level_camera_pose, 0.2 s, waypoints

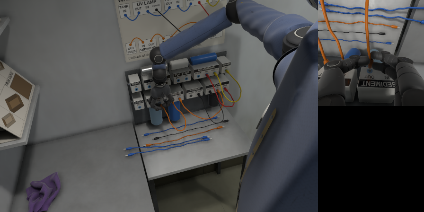R -73 946 1223, -4 99 16, -97 0 -24, 2, tips 0 -14 157, 15 7 161, -15 13 160. Base. Camera 1883, -6 61 79, 100 9 0
R482736556496599516403500476002t500500500i500500500m500500500 B500500500

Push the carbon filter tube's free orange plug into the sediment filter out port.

R481737557496598518402500478000t500512493i500487492m500488494
